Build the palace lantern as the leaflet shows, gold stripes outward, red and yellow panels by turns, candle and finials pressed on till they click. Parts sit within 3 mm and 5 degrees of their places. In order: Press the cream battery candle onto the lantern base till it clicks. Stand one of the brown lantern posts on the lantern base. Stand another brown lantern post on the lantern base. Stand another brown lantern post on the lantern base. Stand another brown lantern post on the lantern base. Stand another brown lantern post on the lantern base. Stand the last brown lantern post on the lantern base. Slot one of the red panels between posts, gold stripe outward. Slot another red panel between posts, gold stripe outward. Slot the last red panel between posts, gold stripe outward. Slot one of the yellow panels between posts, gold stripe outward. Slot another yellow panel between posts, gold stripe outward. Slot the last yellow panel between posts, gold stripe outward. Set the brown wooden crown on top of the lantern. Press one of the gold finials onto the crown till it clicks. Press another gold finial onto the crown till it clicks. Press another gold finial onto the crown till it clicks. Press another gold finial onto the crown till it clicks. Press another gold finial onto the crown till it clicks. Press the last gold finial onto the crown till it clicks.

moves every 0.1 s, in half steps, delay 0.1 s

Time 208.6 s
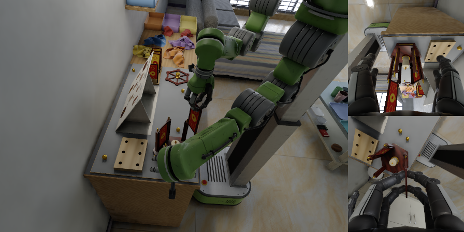C548 R533629382502600500590498544000t519494645i518507646m482507645r482494645e578588440 L514653328504591542401499511126t518574647i518426647m482426647r482574647e570598351

R502504501
R503504502
R502506504
R500506503
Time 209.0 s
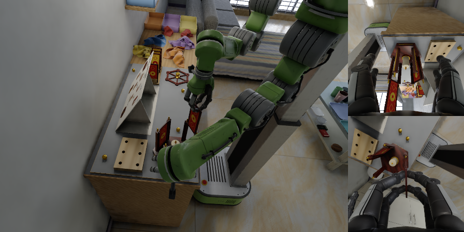C548 R533630382502600500590498544000t519494645i518507646m482507645r482494645e578588440 L514654328504591542401499511126t518574647i518426647m482426647r482574647e570599351

R503506502
R504506501
R504506501
hold
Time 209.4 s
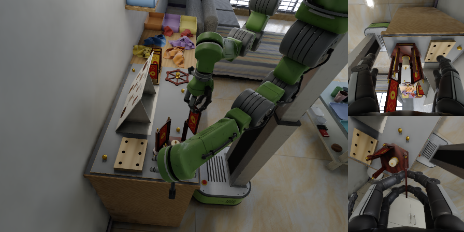C548 R533631382502600500590498544000t519494645i518507646m482507645r482494645e578589440 L514654328504591542401499511126t518574647i518426647m482426647r482574647e570599351

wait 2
R503500502t500530479i500458466m500459468r500541467
R503506502
R502510504
R502510504
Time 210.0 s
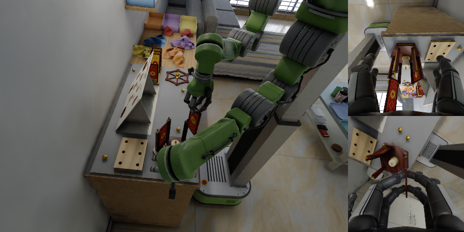C548 R533632381502600500590498544000t519494645i518507646m482507645r482494645e578590441 L514653328504591542401499511126t518574647i518426647m482426647r482574647e570599351

R503510502
R503510502
R503510502
R503510502
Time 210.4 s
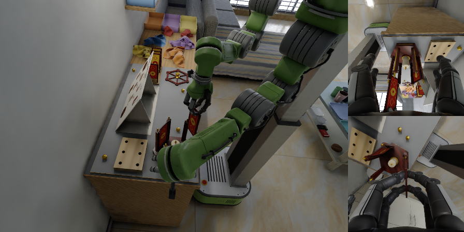C548 R533635382502600500590498544000t519494645i518507646m482507645r482494645e578592441 L514653328504591542401499511126t518574647i518426647m482426647r482574647e570599351

R503510502
R502510501
R500510503
R502510504
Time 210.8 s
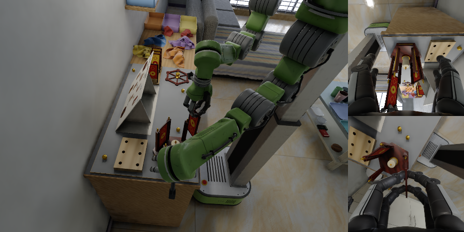C548 R533637382502600500590498544000t519494645i518507646m482507645r482494645e578594441 L514653328504591542401499511126t518574647i518426647m482426647r482574647e570599351

R503510502
R503510502
R503510502
R503510502
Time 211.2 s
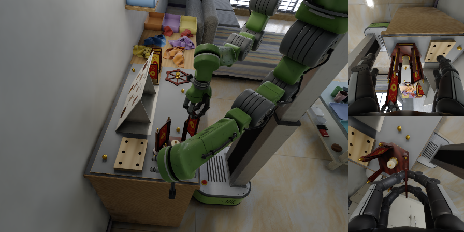C548 R533640382502600500590498544000t519494645i518507646m482507645r482494645e578595441 L514653328504591542401499511126t518574647i518426647m482426647r482574647e570599351

R502510501
R502510501
R503510502
R503508502
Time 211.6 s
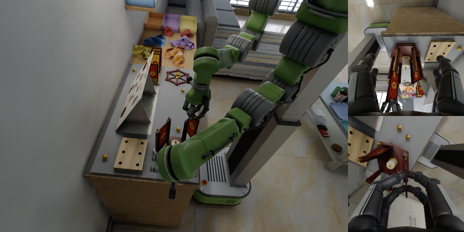C548 R533642382502600500590498544000t519495645i518507646m482507645r482494645e578597441 L514653328504591542401499511126t518574647i518426647m482426647r482574647e570599351

R502510504
R502510504
R503510502
R502510501
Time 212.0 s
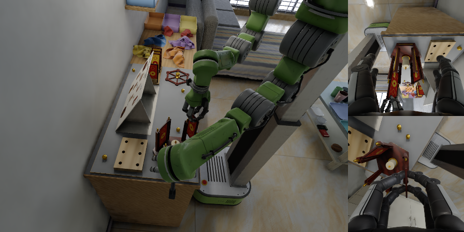C548 R533645382502600500590498544000t519495645i518507646m482507645r482494645e578598441 L514653328504591542401499511126t518574647i518426647m482426647r482574647e570599351

R502510501
R503510502
R503510502
R503510502
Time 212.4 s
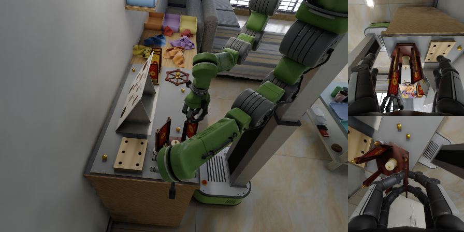C548 R533647382502600500590498544000t519495645i518507646m482507645r482494645e579600442 L514654328504591542401499511126t518574647i518426647m482426647r482574647e570599351

R502510504
R502510504
R502510501
R502510501
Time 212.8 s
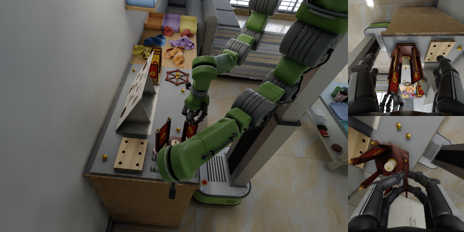C548 R533650382502600500590498544000t519495645i518507646m482507645r482494645e579601442 L514653328504591542401499511126t518574647i518426647m482426647r482574647e570599351

R503510502
R503510502
R503510502
R503510502
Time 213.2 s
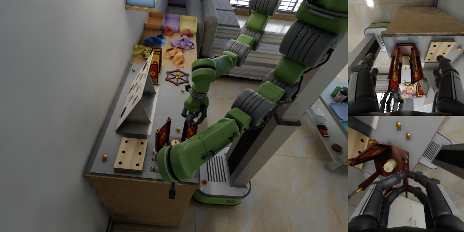C548 R533652382502600500590498544000t519495645i518507646m482507645r482494645e579603442 L514654328504591542401499511126t518574647i518426647m482426647r482574647e570599351

R503510502
R502510501
R500510503
R500510503
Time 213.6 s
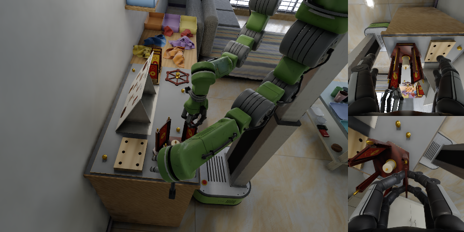C548 R533655382502600500590498544000t519495645i518507646m482507645r482494645e579604442 L514653328504591542401499511126t518574647i518426647m482426647r482574647e570599351

R503510502
R503508502
R503510502
R503510502
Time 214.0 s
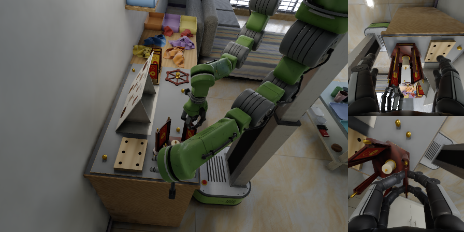C548 R533657382502600500590498544000t519495645i518507646m482507645r482494645e579605442 L514653328504591542401499511126t518574647i518426647m482426647r482574647e570599351

R503510502
R502510501
R502510501
R500510503
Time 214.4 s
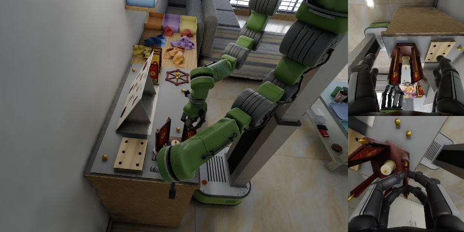C548 R533660382502600500590498544000t519495645i518507646m482507645r482494645e579607442 L514653328504591542401499511126t518574647i518426647m482426647r482574647e570599351

R502510504
R503508502
R503510502
R502510501
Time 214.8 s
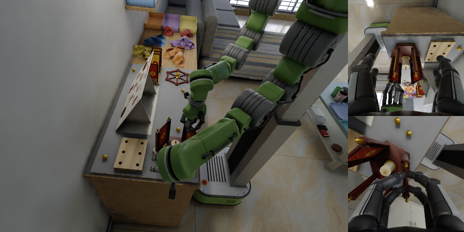C548 R533662382502600500590498544000t519495645i518507646m482507645r482494645e579608442 L514653328504591542401499511126t518574647i518426647m482426647r482574647e570599351

R502510501
R503508502
R503506502
R502504504
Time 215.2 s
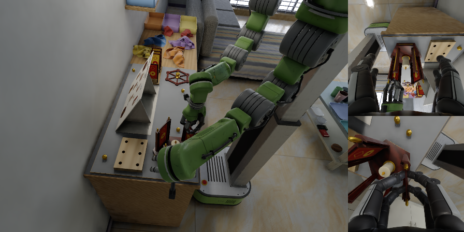C548 R533665382502600500590498544000t519495645i518507646m482507645r482494645e579609443 L514654328504591542401499511126t518574647i518426647m482426647r482574647e570599351

R502502504
R503504502
R502504501
R502504501
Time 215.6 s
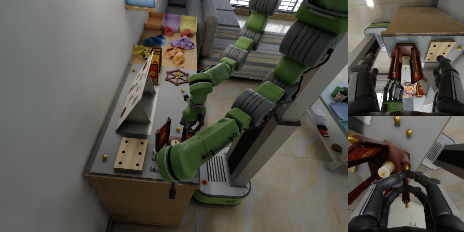C548 R533666382502600500590498544000t519495645i518507646m482507645r482494645e579609443 L514653328504591542401499511126t518574647i518426647m482426647r482574647e570599351

R503506502
R502498501
hold
hold
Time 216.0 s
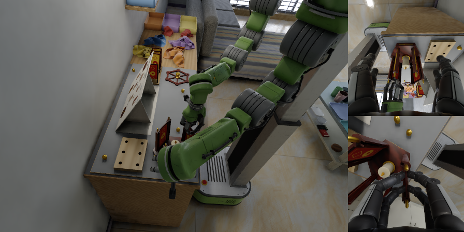C548 R533666382502600500590498544000t519495645i518507646m482507645r482494645e579609442 L514653328504591542401499511126t518574647i518426647m482426647r482574647e570599351

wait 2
Rt500520488i500469481m500471482r500529482
Rt500505498i500492497m500492497r500508497
Rt500499500i500501500m500501500r500499500
Rt500499500i500501500m500501500
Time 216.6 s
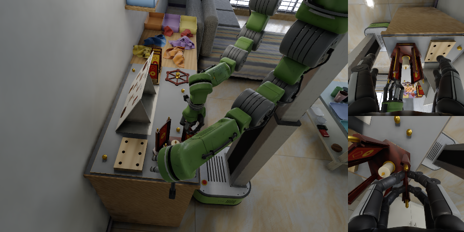C548 R533665381502600500590498544000t519493646i518508646m482508646r482493646e579609442 L514653328504591542401499511126t518574647i518426647m482426647r482574647e570599351

Rt500499499i500501499m500501499r500499499
Rt500498499i500501499m500501499r500499499
Rt500497500i500503500m500503500r500497500
Rt500497500i500503500m500503500r500497500
Rr500497500
Rt500498500i500502500r500497500
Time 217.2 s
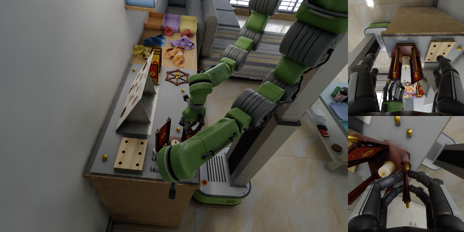C548 R533666381502600500590498544007t519489645i518512646m482512646r482489645e579609442 L514653328504591542401499511126t518574647i518426647m482426647r482574647e570599351

Rt500498501m500501501r500497501
Rt500498501m500501501
Rt500498501m500501501
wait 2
R502480504t500499500i500501500m500501500r500499500
R501456506 L504498501500498500500
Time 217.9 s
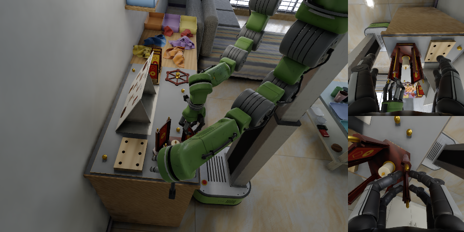C548 R533665382502600500590498544012t519486646i518514646m482514647r482486646e579609442 L514654328504591542401499511126t518574647i518426647m482426647r482574647e570599351

R497432508499504502500 L507498501500496500500
R492424517499510502500 L510498500502496501500
R483446538497518500500 L510498500502496501500
R473476560497528500500 L507500501500496500500
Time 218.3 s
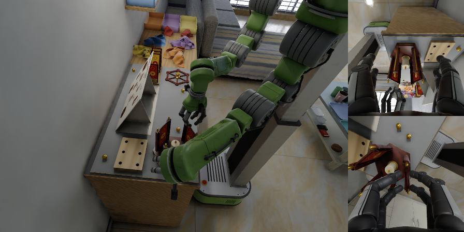C548 R531652384500600499592500539014t519485646i518515646m482515647r482485646e579604443 L515654327503590543400499509126t518574647i518426647m482426647r482574647e570599351

R465494569497532500500 L507500501500496500500
R462496570496532502500 L507500501501496498500
R464496568496532502500 L508498499503496500500
R465496567496534502500 L511498499502496501500
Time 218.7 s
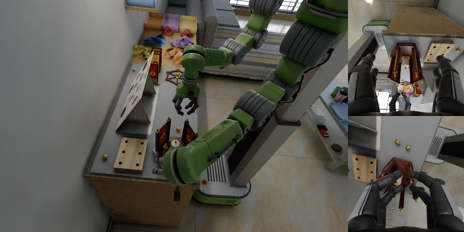C548 R523650398499600495598502517014t519485646i518515646m482515647r482485646e579606451 L516654327502590543400500506126t518574647i518426647m482426647r482574647e571600351

R466496565498534503500 L511500499500496500500
R468496566498534503500 L511500499500496500500
R466496568496532502500 L508498499500496500500
R468498569496532502500 L507498501500496500500
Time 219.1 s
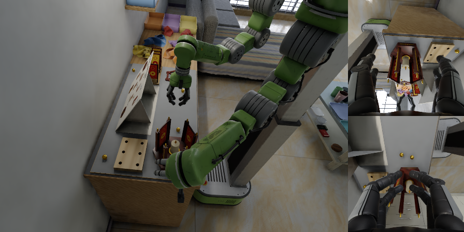C548 R516649412496600493600503492014t519485646i518515646m482515647r482485646e579609458 L517654326500590544400499503126t518574647i518426647m482426647r482574647e573600351

R477502571498532503500 L507500501502496501500
R488504570498532503500 L507500501502496501500
R496500569496532505500 L510500500501496498500
R500496571495534506500 L510498500501496498500
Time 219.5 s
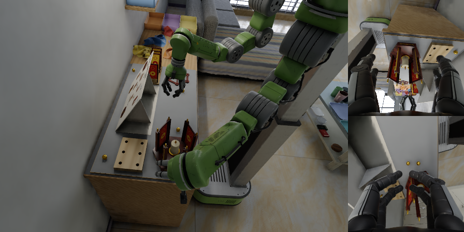C548 R511650427492599491595505468014t519485646i518515646m482515647r482485646e580612465 L518654326499589545400499500126t518574647i518426647m482426647r482574647e574601351

R500498571496534505500 L510498500502496501500
R497500572496532505500 L508498499502496501500
R497502572496532505500 L508498499500496500500
R500504571495532503500 L507498501500496500500
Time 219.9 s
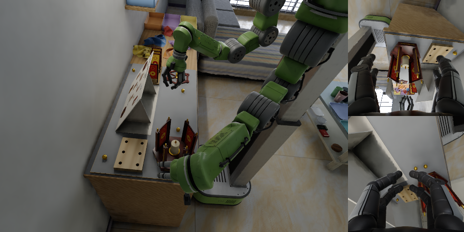C548 R510649441486598489584506446014t519485646i518515646m482515647r482485646e586615471 L520654325498589546400499497126t518574647i518426647m482426647r482574647e575601351

R500504571495532503500 L507498501500496500500
R498502570496534505500 L508500499502496501500
R496500569496534505500 L508500499502494501500
R498500570496532505500 L508500499
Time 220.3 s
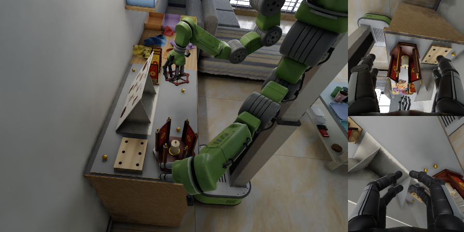C548 R509650456480597490568506427014t519485646i518515646m482515647r482485646e591619476 L521654325496589546400499493126t518574647i518426647m482426647r482574647e576602352

R497500572496532505500 L508498499501496498500
R500502574496532505500 L508498499501496498500
R500502574496532505500 L507498501500496500500
R500504577496532505500 L509500502502496501500
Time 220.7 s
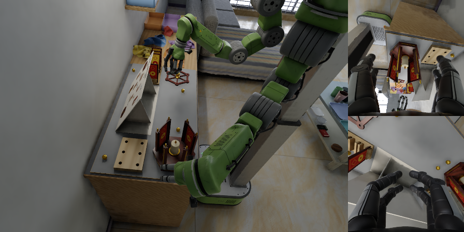C548 R509650471474596491549505413014t519485646i518515646m482515647r482485646e594621478 L522654324495588547401500490126t518574647i518426647m482426647r482574647e577602352

R498506580495532506500 L509500502502496501500
R498508583497532508500 L509498502500496500500
R498508586497534508500 L508498499500496500500
R500510587497532508500 L510500500503496500500
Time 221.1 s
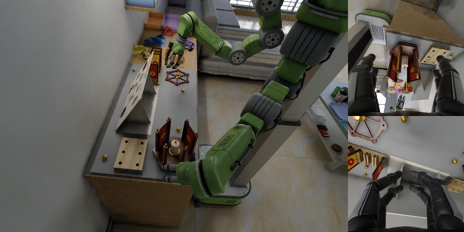C548 R508652488468595495526503404014t519485646i518515646m482515647r482485646e596624480 L524655325493588547401499487126t518574647i518426647m482426647r482574647e579603352

R498514586497532508500 L508500499503496500500e504496501
R494512585497532510500 L508500499500496500500e504494501
R479514578498530509500 L507498498500496500500
R461518569498524506500 L507498501500496500500
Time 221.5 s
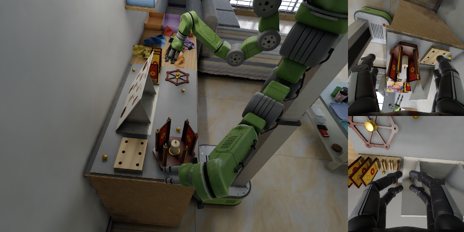C548 R506655506462592500503501400014t519485646i518515646m482515647r482485646e596627483 L525655324492587548401499484126t518574647i518426647m482426647r482574647e580602352

R438524543499514504500 L507498501502496501500
R422528517 L507500501502496501500
R429522502 L506500499501496498500
R449514500
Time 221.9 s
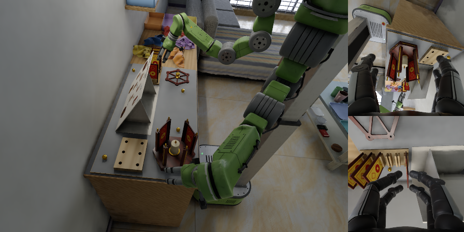C548 R492660514460592502494499400014t519485646i518515646m482515647r482485646e586628487 L526655324490587548402499481126t518574647i518426647m482426647r482574647e581603353

R476506499
L506498499
hold
R503498500500500500500
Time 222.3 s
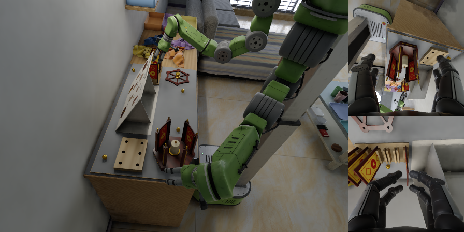C548 R487662514460592502494500400014t519485646i518515646m482515647r482485646e581627488 L526655324490587548402500480126t518574647i518426647m482426647r482574647e581603353

hold
hold
hold
hold
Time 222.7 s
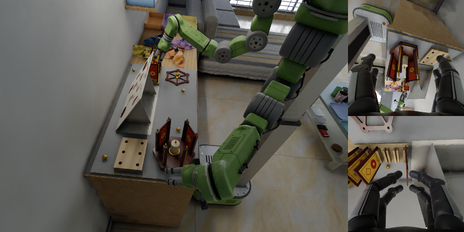C548 R487662514460592502494500400014t519485646i518515646m482515647r482485646e581627488 L526655324490587548402500480126t518574647i518426647m482426647r482574647e581603352

hold
R503498500
hold
hold
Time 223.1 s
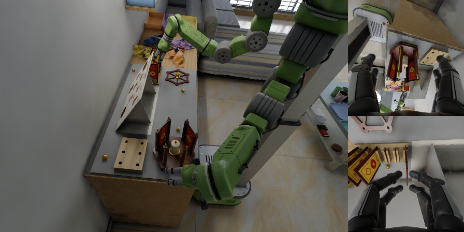C548 R487662514460592502494500400014t519485646i518515646m482515647r482485646e581627488 L526655324490587548402500480126t518574647i518426647m482426647r482574647e581603352

hold
R496508499
R490516500
R487524500
R487528500
